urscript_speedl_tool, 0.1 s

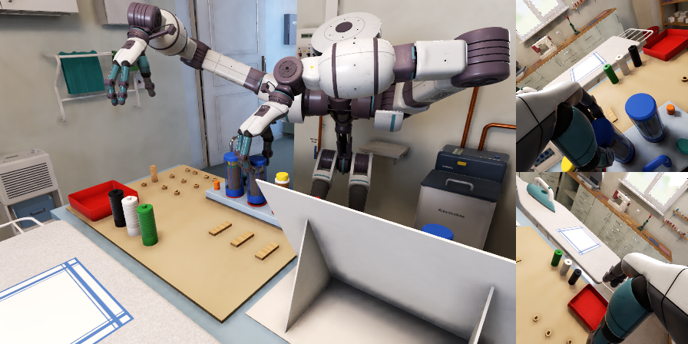R -380 150 1001, 0 100 0, -38 0 -92, 119, tips 21 -13 152, 30 130 154, 6 130 154. L -12 316 827, -1 100 1, 71 0 70, 47, tips 21 -23 153, 30 -91 154, 6 -89 154. Base. Camera 479, -1 38 92, 100 2 0

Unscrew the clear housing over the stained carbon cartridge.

speedl(in_tool([0.000, 0.000, 0.000, 0.00, 0.00, 0.00]), a=5) # right
rq_move(0) # right
set_thumb([0.000, 0.000, 0.000]) # right
set_index([0.000, 0.000, 0.000]) # right
set_middle([0.000, 0.000, 0.000]) # right
speedl(in_tool([0.002, -0.006, -0.002, -0.05, -0.04, -1.23]), a=5) # left
rq_move(187) # left
set_thumb([0.000, 0.000, 0.000]) # left
set_index([0.000, 0.000, 0.000]) # left
set_middle([0.000, 0.000, 0.000]) # left
set_base([0.000, 0.000, 0.00])
